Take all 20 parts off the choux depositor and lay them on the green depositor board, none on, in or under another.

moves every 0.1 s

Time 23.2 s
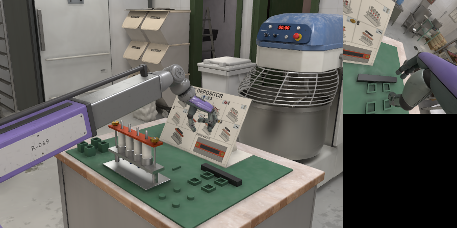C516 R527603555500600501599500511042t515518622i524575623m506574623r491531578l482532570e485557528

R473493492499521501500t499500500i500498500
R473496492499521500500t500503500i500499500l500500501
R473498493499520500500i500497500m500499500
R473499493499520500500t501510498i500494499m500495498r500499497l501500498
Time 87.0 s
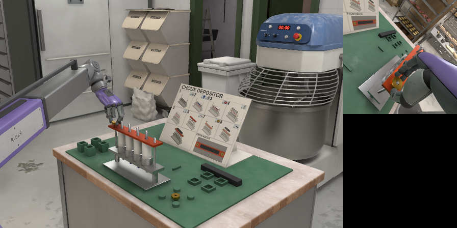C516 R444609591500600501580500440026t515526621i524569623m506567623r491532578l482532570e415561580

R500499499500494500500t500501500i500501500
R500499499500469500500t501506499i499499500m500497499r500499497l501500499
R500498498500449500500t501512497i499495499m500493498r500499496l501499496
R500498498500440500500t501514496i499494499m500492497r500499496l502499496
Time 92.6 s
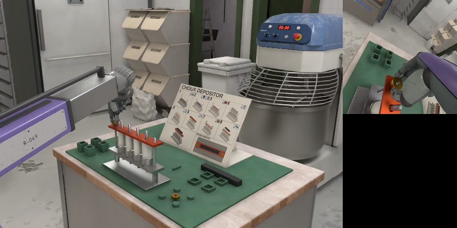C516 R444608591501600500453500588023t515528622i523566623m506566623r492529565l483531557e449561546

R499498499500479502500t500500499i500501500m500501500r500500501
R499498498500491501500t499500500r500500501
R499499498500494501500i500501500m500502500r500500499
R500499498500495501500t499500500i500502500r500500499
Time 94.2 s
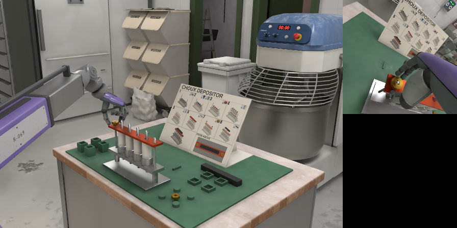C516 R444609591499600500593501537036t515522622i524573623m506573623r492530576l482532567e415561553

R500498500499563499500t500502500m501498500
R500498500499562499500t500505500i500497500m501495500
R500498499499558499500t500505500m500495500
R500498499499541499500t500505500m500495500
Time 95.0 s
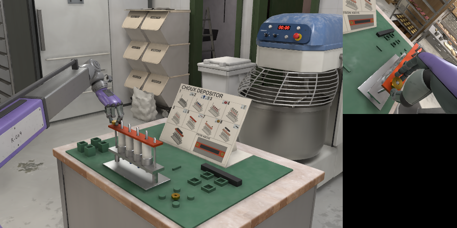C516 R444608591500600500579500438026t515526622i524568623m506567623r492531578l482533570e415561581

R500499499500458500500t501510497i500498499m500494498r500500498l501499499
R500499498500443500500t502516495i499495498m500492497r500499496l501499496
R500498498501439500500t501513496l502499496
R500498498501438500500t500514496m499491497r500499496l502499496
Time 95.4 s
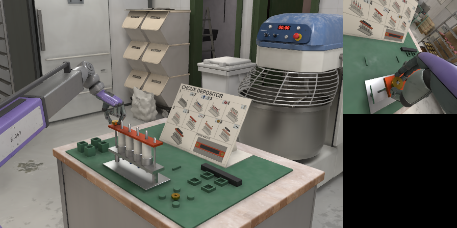C516 R444609591499600499600501499023t516529621i523567622m506566623r492530575l483532567e412561564

R500498498501438500500t500515495i500495499r500499496l501500496
R500498499502438500500r500499496l501499496
R500498499502438500500r500499496l501499496
R500498499502438500500i499495499r500499496l501500496
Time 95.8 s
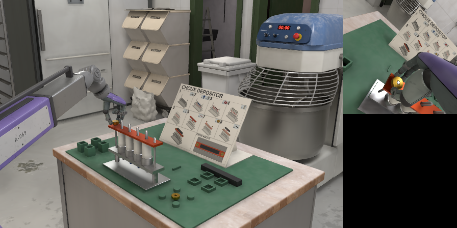C516 R444609591499600498568502573022t516530621i524567622m505566623r492529571l484530562e421561545

R500498499502438500500m501491497r500499496l500500497
R500498499502438501500r500499496l500500498
R500498499502439501500r500500496l500500498
R500498499501438501500
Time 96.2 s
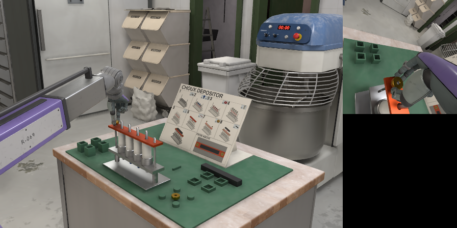C516 R444609591501600499491501600022t515530621i523567622m506566623r492528567l483530558e440561541

R500498499501442501500t500511497i500497500m500493498r500500498
R500498499501458502500t500504499i500499500m500498499r500500501l500500501
R499498499501478502500t500500499i500501500m500501500
R499498499500491501500t500500499
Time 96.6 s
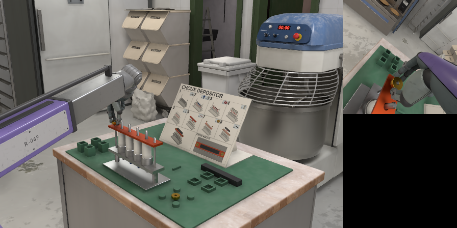C516 R444608591500600501438500578024t515527622i524567623m506567623r492528567l483531557e453561549

R499498499500495501500i500502500m500501500
R500498499500495501500t500501500m500501500
R500499498500499500500t500499500i500504500m500503500
R500499498499521500500t499498500i500503500m500504500
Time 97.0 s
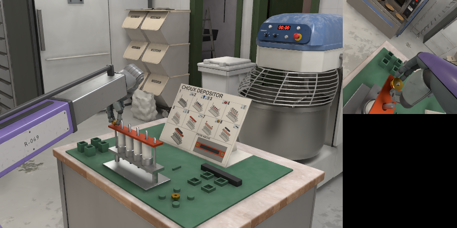C516 R444608592500600501434499575028t516526622i524570623m506569623r492528567l483531558e454561550

R500499498499544500500i500501500
R500498498500558500500t500498500i500499500m500502500r500500501l500500502
R499498498501561499500t500498500i500499500m500502500r500500503l500500506
R499498499501562499500i500501500l500500505
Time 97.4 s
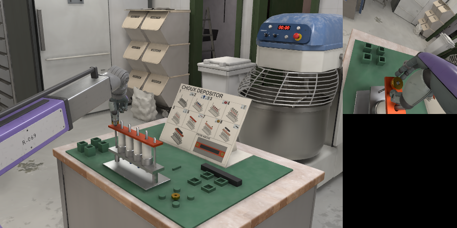C516 R444609591499600499496501600033t515524622i524571623m506572623r492528569l483530560e439561541

R499498499501562499500r499502506l499501508
R500498499501562499500i500502500r499502505
R500497499500562498500r499502505l500501505
R500498499500562498500r500501503l500501504
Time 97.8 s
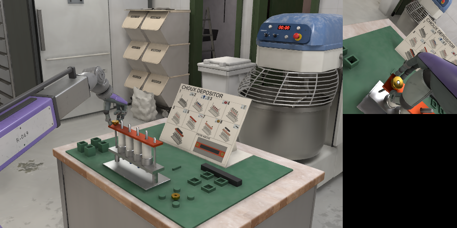C516 R444609591498600500571502570035t515523622i524572623m506573623r491530576l482531567e421561545

R500498500500562498500r500501502
R500498500500562499500
R500498500499562499500t500501501m500498500l500501502
R500498499499562499500t500504501i500497501m500495500
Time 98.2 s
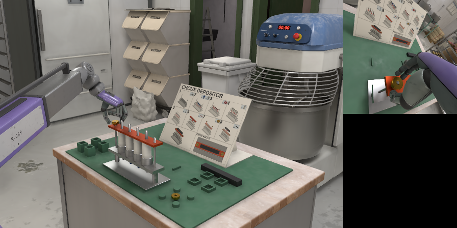C516 R444608591499600501600501495035t515523622i524573623m506573623r491531578l482532570e412561564

R501498499498559499500m500495500
R500498499498539500500t500505500i500496500m500495500
R500498499499517500500t500502500i500496500m500499500
R500498498499504500500t501507498i500493499m500497499r500499499l501500499
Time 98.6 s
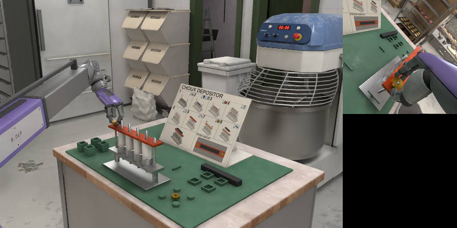C516 R444608592500600501582501443026t515527623i524569623m506568623r491532578l482532570e414560579

Rt501512496i499492498m500494498r500499496l501499496
Rt501510497i499494499m500495499l502499496
R500499498500488500500t501508498i499495499m500497499r500499496l502499496
R500499498501467500500t501508498r500499496l502500496
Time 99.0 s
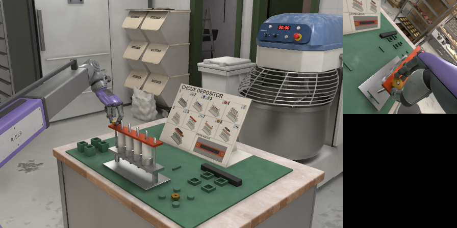C516 R444608592500600500584500446023t515528622i524567623m506566623r491530575l483531566e414561578

R500499498501449500500r500499496l501499496
R500498499501442500500t500507498r500499496l501499496
R500498499501440500500t500508497r500499496l500500497
R500499499501440500500t500509497r500499496l500500497
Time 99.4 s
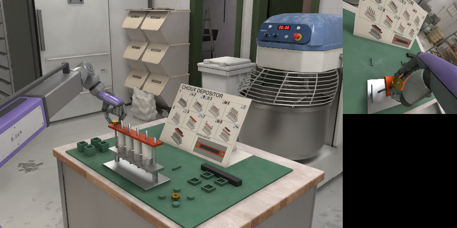C516 R444608592499600499600501506023t515528622i524567623m506566623r492529571l484530561e413561559

R500499498501440499500r500499496
R500499498502440500500t500511497i499494499m500496499r500500496l500500498
R500498498502440500500t500512497i499493499m500495499r500500496
R500498499502441501500m500495498
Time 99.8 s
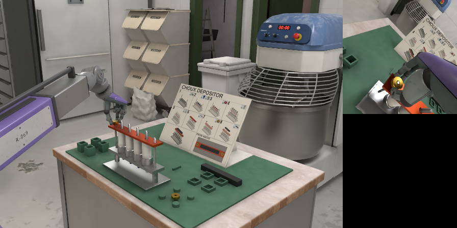C516 R444608591500600499556501583023t515529622i524567623m506567623r492529566l483530558e424561543

R500499499501441501500t500510497r500500497
R500499499501440501500t500508498i499494499m500496499l501501500
R500498499501440501500t500506498i499496499m500498499r500501498
R500498499501440501500t500504498i500497499r500501499l501500502
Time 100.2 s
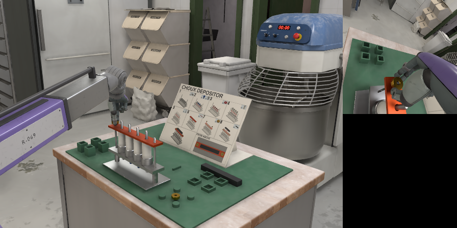C516 R444608591501600499479501598023t515528622i524566623m506567623r492529565l483531557e442561542

R500498499501451502500t500503500i500498500m500499500l500500501
R500498499501470502500t500501500i500500501m500500501r500499500
R500498499500486501500t500501500i500501500m500501500r500499500
R500499498500493501500t499501500i500501500
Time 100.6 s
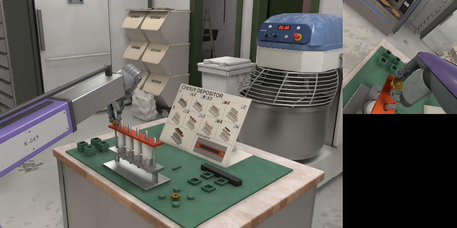C516 R444608591501600500437500578025t516527622i524567623m506567623r492528565l483531557e453561549

R500499499500495501500t499500500i500502500m500502500
R500499499500496501500i500502500m500502500
R500499499500509500500t500496499i500506500m500505500
R500499498499533500500t500495499r500500503l500500502
